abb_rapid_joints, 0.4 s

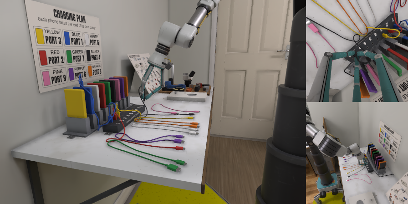R joints 73 60 -124 113 27 -39 68, 524 -256 89, 38 11 -92, 85 34 40, 1, tips 0 -14 198, 4 1 200, -3 0 200. Torso joints 520. Base. Camera 214 562 286, 30 -92 -25, -95 -30 -2
MoveAbsJ [72.6,59.9,-123.9,112.6,26.7,-39.4,67.6], vmax, fine, tool0;
g_MoveTo 1.4;
Set_thumb [0.0,-14.4,198.1];
Set_index [4.2,0.9,199.9];
Set_middle [-2.6,0.4,200.4];
Set_torso [519.8];
Set_base [0.0,0.0,0.0];

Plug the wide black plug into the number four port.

MoveAbsJ [76.5,56.6,-125.2,110.6,37.9,-34.0,42.1], vmax, fine, tool0;
g_MoveTo 50.3;
Set_thumb [0.0,13.5,186.8];
Set_index [-34.3,-19.4,176.4];
Set_middle [37.1,-21.4,174.9];
Set_base [-0.1,0.0,0.0];
